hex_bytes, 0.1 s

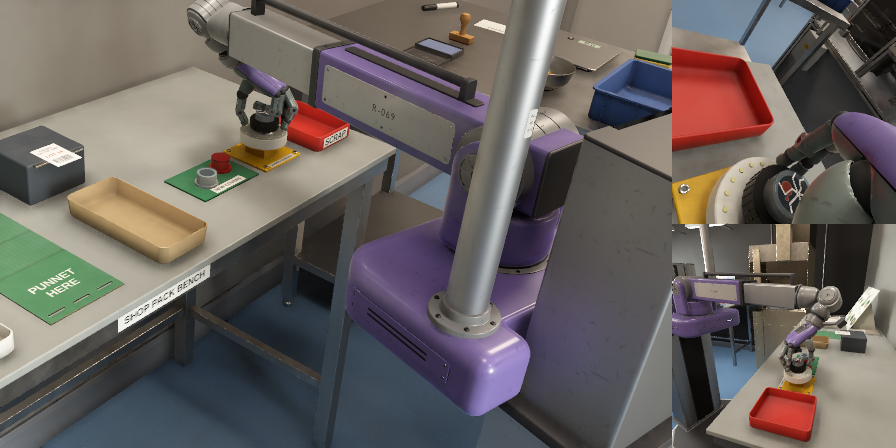R -55 701 1540, 0 100 0, 100 0 3, 61, tips 15 10 122, 23 87 123, 6 86 123, -9 31 78, -18 32 70. Base. Camera 776, 6 51 86, 99 -12 0

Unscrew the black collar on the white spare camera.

8008008007F77FE80645F800800800800800800800800800800800800800800800800800800
